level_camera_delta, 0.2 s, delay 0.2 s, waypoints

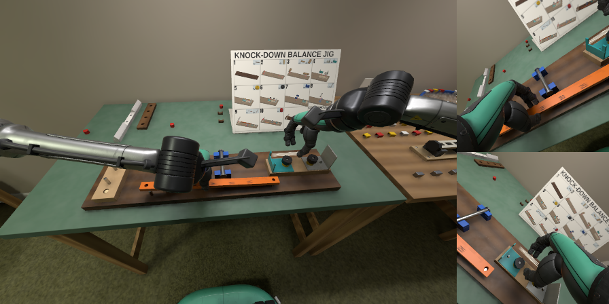R 189 312 323, -1 100 0, -28 -1 96, 30, tips 15 24 124, 24 70 125, 7 69 125, -10 40 66, -21 39 59. L -55 367 245, 5 100 -1, 12 -2 -99, 17, tips 15 -31 124, 24 -63 126, 6 -63 125, -10 -43 56, -22 -42 51. Base. Head -5 38. Camera 433, 1 72 70, 100 -1 0

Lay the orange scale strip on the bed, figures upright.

R500501500500501500499t500500500i500500500m500499500r500500500l500500500 L500500500497499500486t501488497i498508498m500504499r500501499l500500500 B500500500
